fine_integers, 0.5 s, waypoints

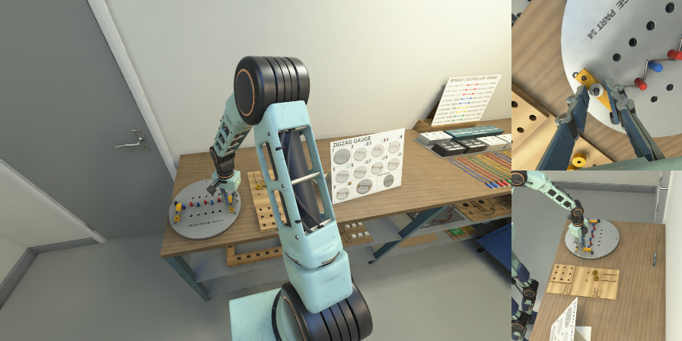R 481 136 53, 1 0 -100, 50 87 1, 28. Base. Camera 0 118 694, 71 -15 -69, -20 -98 0
48145,13602,5328,8059,30323,70,2819,0,0,0

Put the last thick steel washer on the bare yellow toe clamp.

48453,13130,7037,8058,30329,65,2834,-8,-2,0
